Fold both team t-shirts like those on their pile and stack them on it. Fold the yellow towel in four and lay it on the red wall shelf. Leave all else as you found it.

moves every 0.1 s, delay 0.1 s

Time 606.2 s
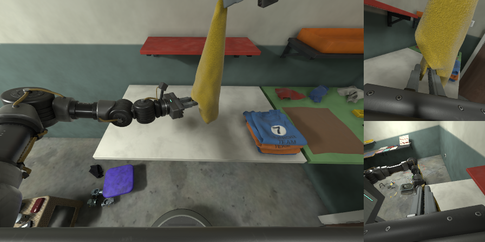C548 R524510360407536494494500600004e619509303 L514588361590512542542500409018e392562321 E500549

hold
hold
hold
L500499499500500500497
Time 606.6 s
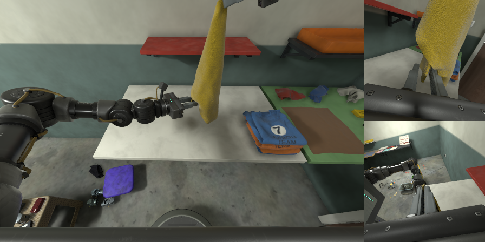C548 R524510360407536494494500600004e619509303 L514588361590512542542500409024e392562321 E500549

hold
hold
L500500500
hold
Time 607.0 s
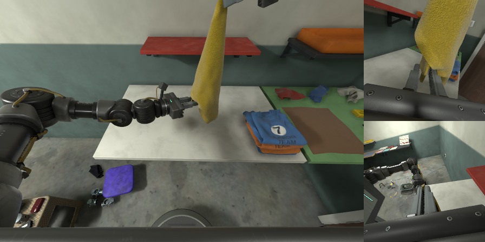C548 R524510360407536494494500600004e619509303 L514588361590512542542500409021e392562321 E500549

hold
hold
hold
L500500500500500500491
hold
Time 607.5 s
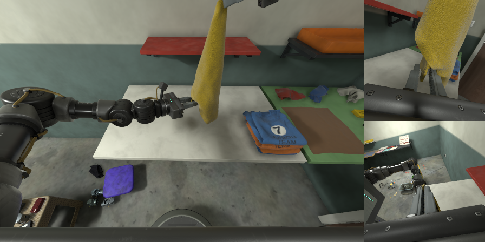C548 R524510360407536494494500600004e619509303 L514588361590512542542500409021e392562321 E500549

hold
hold
L500500500500500500495
hold
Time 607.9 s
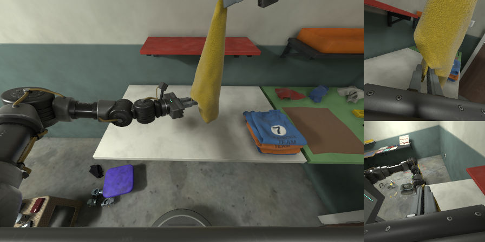C548 R524510360407536494494500600004e619509303 L514588361590512542542500409012e392562321 E500549

L500500499500500500497
hold
L500499500500500500504
L500499500500500500495
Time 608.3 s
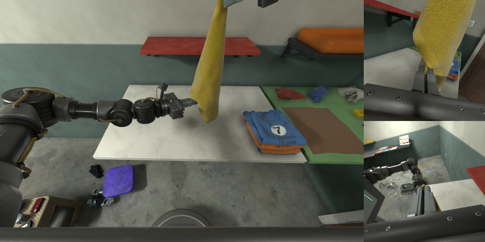C548 R524510360407536494494500600004e619509303 L515588361590512542542500409003e392562321 E500549

hold
hold
hold
hold
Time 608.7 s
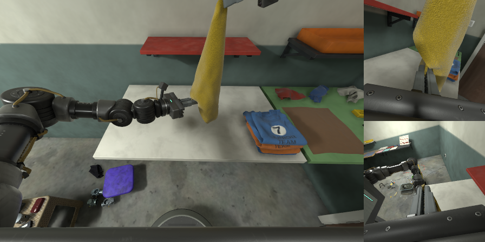C548 R524510360407536494494500600004e619509303 L515588361590512542542500409003e392562321 E500549

hold
hold
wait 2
R501503498500497498500 L494500504500501501500
R503507496500495496500 L487500508499503503500
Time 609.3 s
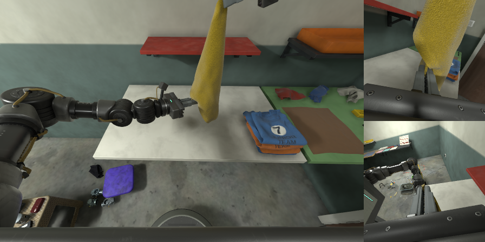C548 R524510360407536494493500600004e619509303 L515588361590512542542500409003e392562321 E500549

R505512494501492494500 L477499512498506506500
R506517493502490492500 L471499514497507508500
R508521492502488491500 L468499515497508509500e484470493
R510523491502488491500 L468499514497509509500
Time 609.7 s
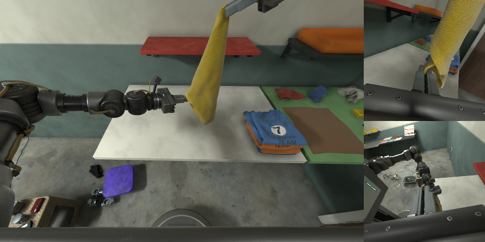C548 R527515357412544485483499598004e617506303 L506588366591521535536500407003e387556319 E500549

R511524490502488491500 L470499512497509510500
R510524490502488490500 L471499509497508511500
R508523490503488490500 L473498505497508512500
R507521491505489490500 L474496504498508513500
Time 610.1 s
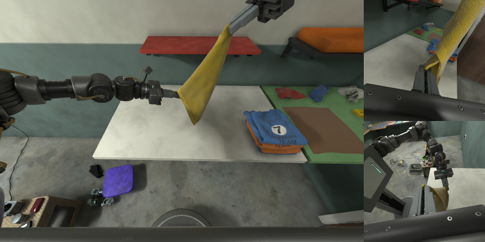C548 R530524354421555473467500594004e612501302 L494587370591534524525501403003e382545317 E500549

R508522491505489490500 L475494503498508513500
R510524491505489490500 L475493503498508514500
R511526491505489490500 L476492502498507514500
R510526492505490490500 L477492501498507514500
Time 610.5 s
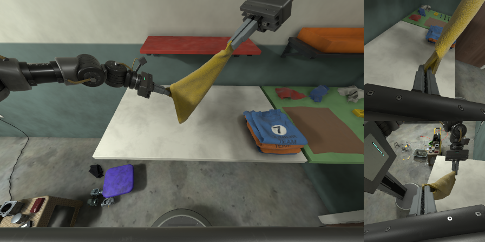C548 R534533350433566466454499589004e607494301 L484585371586550513514501401003e382535315 E500549

R509525492505490491500 L478492501498508514500
R507525492505489491500 L479493500498508514500
R505526494506489491500 L481494499498507514500
R504527495506489491500 L483494498499505514500
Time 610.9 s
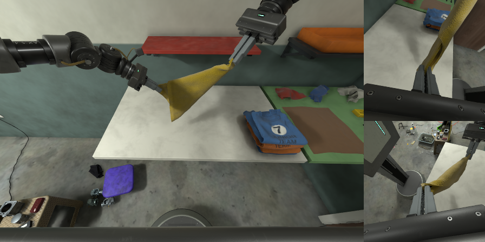C548 R537543348447576463442499581004e600488300 L476582371576565504505501400003e385524314 E500549

R503528495507490491500 L484494495499503515500
R503529495508489492500 L484494491500502516500
R504530495508489492500 L485494486500501516500
R505531497508489492500 L486494482500501516500
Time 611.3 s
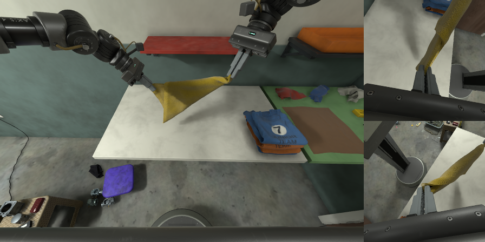C548 R538554346461585464431498572004e592483299 L469580369562578501501500400003e391513313 E500549

R504531498508489492500 L486494478500501516500e508473491
R503531498508489492500 L486495476500501516500
R503533498509489492500e489502508 L488496473500501516500
R503533498508490492500e493507508 L490497471499501515500
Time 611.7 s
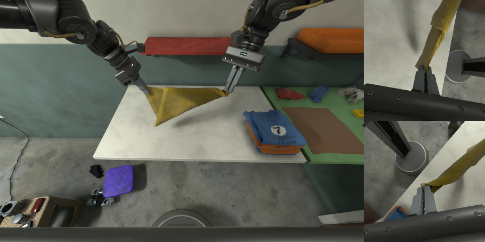C548 R539565345472591468422498563004e585483301 L465579362547588500500501400003e393503309 E500549

R503526499507492494500e495507508 L493496475499501512500
R502519499505494495500e495504505 L494496481500500509500
R502510500e496502503 L496498490500500505500
R501504500 L497499496
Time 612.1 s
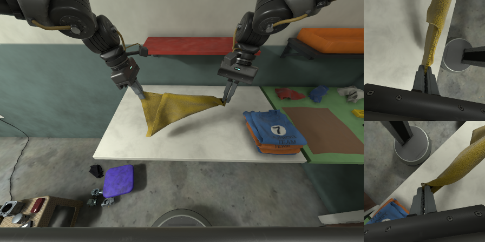C548 R539577344483595474415499552004e583485304 L462577352531595500499501400003e397495305 E500549

L498500499499500501500
hold
hold
hold
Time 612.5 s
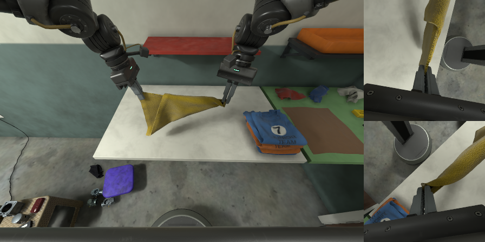C548 R539577345484595475415499552004e583485304 L462577351529596500499500400003e398494305 E500549

hold
hold
hold
hold
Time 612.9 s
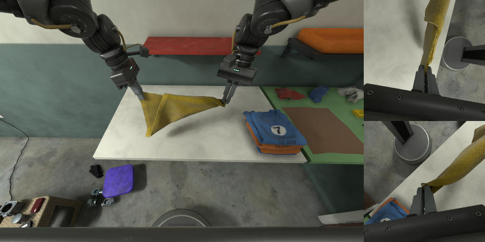C548 R539577345484595475415499552004e583485304 L462577351529596500499500400003e398494305 E500549

hold
hold
hold
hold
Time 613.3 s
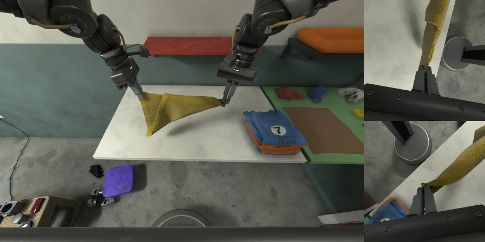C548 R539577345484595475415499552004e583485304 L462577351529596500499500400003e398494305 E500549

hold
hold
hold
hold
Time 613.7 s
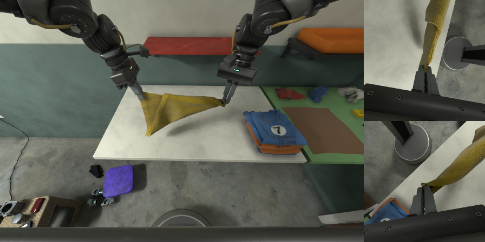C548 R539577345484595475415499552004e583485304 L462577351529596500499500400003e398494305 E500549

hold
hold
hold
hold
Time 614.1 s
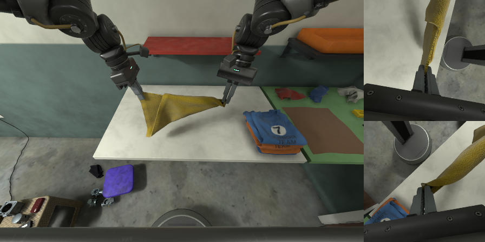C548 R539577345484595475415499552004e583485304 L462577351529596500499500400003e398494305 E500549

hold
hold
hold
R501500501500501502500 L499492501502500501500
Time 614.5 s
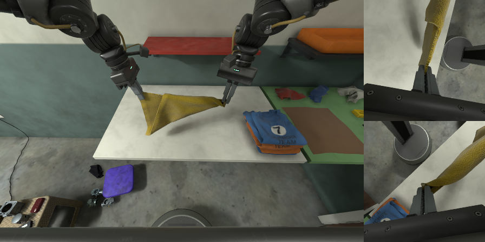C548 R539577345484595475415499552004e583485304 L462577351529596500499500400003e398494305 E500549

R499501502501501506500e518508502 L500483502504500502500
R498504503502501510500 L503472503507499503500
R497507504503501513500e535520504 L506466503509499504500
R497508505503501514500e536522504 L508464503510499505500
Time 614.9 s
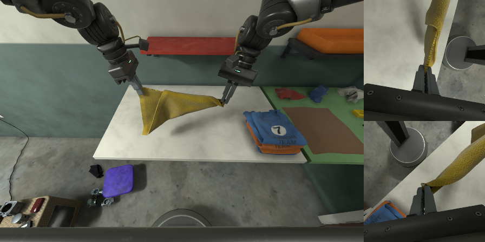C548 R539578345475594476415491552004e588488305 L462570352527596506500506400003e399490302 E500549

R495508506503501515500e534523503 L509465503510500505500
R493508506503502515500 L510467503510500505500
R492509506503502515500 L511468503511500505500
R491509505503502515500 L512470504511499505500
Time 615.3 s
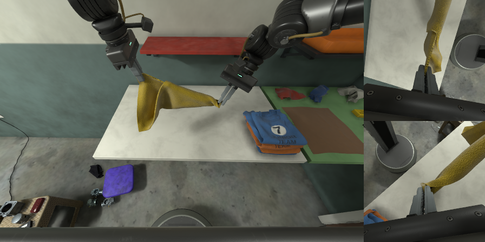C548 R536581348458588480419473552004e601496306 L466557353520596519499519402003e404481296 E500549

R492510505503501516500 L514471505510499505500
R490512505502502516500 L515472506510499504500
R489513505502502516500 L516472507510498504500
R486514506502503516500 L517474507511498504500
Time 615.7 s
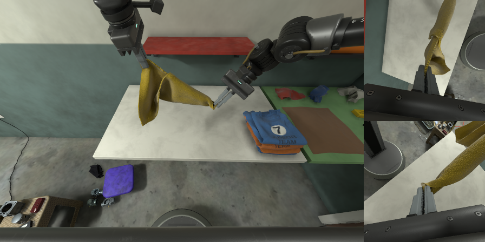C548 R533586350441579484427456552004e610506308 L471546355514594532499532405003e412475291 E500549

R483514506502503515500 L518475505510498504500
R481514506502503516500 L520476505511498504500
R479514506502502516500 L521476506510498504500
R478517506502503516500 L523477507510498505500e531492493
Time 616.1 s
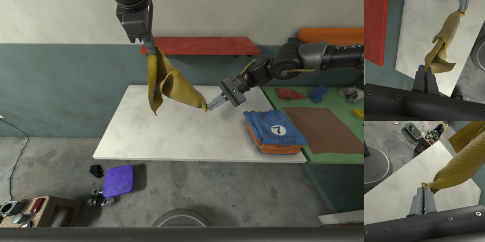C548 R526591352426566488439441552004e616519310 L478536357508589545500545411003e422470287 E500549

R478519506502503515500 L523478507510498505500e531495495
R481517504502503512500 L520483505509498503500
R486513503501502509500 L514487502507498502500
R492508501 L506492500
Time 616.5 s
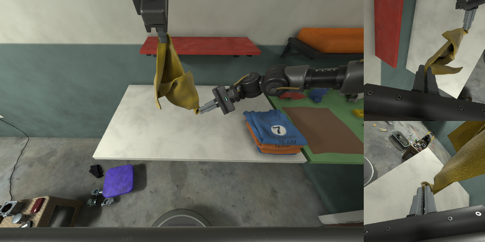C548 R518597353415552491452429551004e617532313 L487529360501584555499555416003e434468284 E500549

L501495499
hold
hold
hold
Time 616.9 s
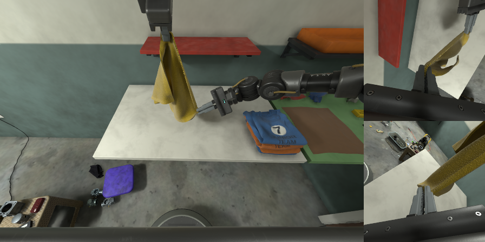C548 R516598353413549492454427551004e618536314 L488529360500583556499556417003e437467284 E500549

hold
hold
hold
hold
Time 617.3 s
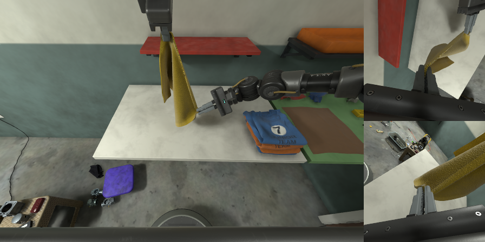C548 R516598353413549492454427551004e618536314 L488529360500583556499556417003e437467284 E500549

hold
hold
hold
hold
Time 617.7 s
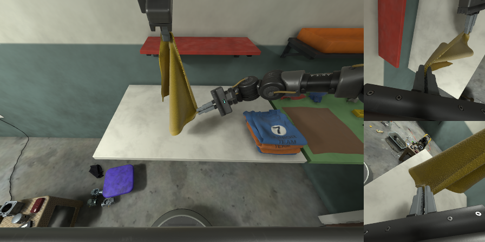C548 R516598353413549492454427551004e618536314 L488529360500583556499556417003e437467284 E500549

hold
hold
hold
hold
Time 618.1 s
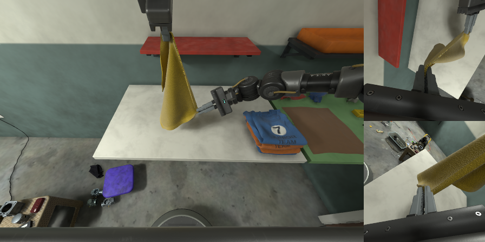C548 R516598353413549492454427551004e618536314 L488529360500583556499556417003e437467284 E500549

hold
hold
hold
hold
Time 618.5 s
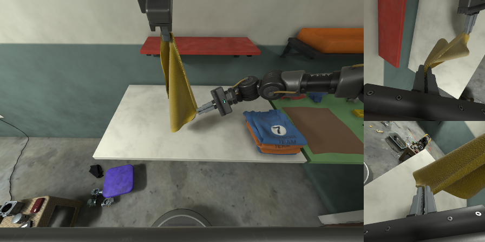C548 R516598353413549492454427551004e618536314 L488529360500583556499556417003e437467284 E500549

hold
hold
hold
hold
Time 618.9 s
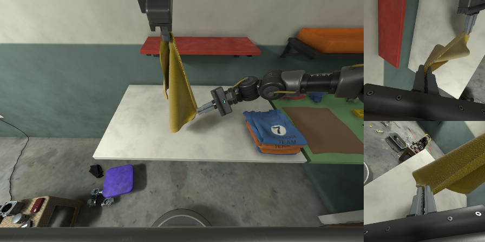C548 R516598353413549492454427551004e618536314 L488529360500583556499556417003e437467284 E500549

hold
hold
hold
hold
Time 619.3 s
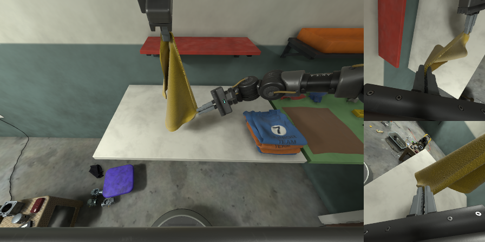C548 R516598353413549492454427551004e618536314 L488529360500583556499556417003e437467284 E500549

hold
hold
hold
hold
